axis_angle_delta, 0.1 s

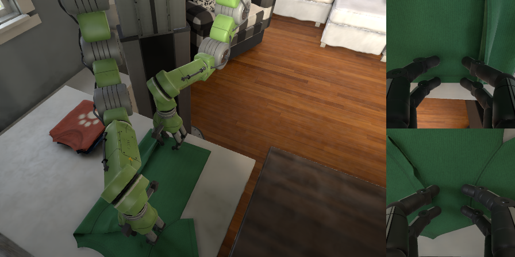R 571 -201 786, 0 0 -100, 68 74 0, 30, tips 18 -23 147, 18 23 146, -18 23 147, -18 -23 146. L 293 -55 785, 0 0 -100, -68 -73 0, 30, tips 18 23 147, 18 -23 146, -18 -23 147, -18 23 146. Base. Camera 828 -143 1490, -61 20 -76, 31 95 0

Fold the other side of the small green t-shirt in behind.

right position: 1.0 1.2 0.3; gripper: 3.0; index: 0.0 0.0 0.0; middle: 0.0 0.0 0.0; ring: 0.0 0.0 0.0
left position: 1.2 1.2 0.1; rotation: -0.41 -0.91 0.03 0.2; gripper: 3.0; thumb: 0.0 0.0 0.0; index: 0.0 0.0 0.0; middle: 0.0 0.0 0.0; ring: 0.0 0.0 0.0
